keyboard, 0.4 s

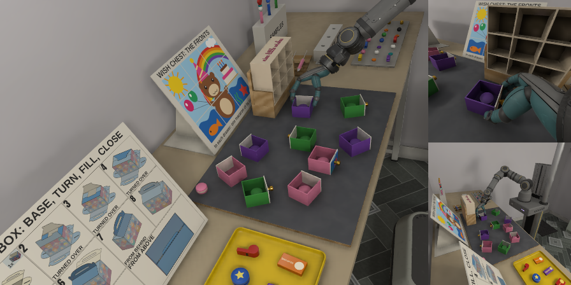R 153 646 972, -28 79 -55, -89 0 45, 49, tips 13 10 105, 18 71 105, 3 72 106. Base. Camera 677, -12 61 79, 98 19 0

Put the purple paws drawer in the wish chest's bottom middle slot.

> d1 r5 x16 thumb -1 1 -1 index 0 -3 -1 middle 0 -2 -1
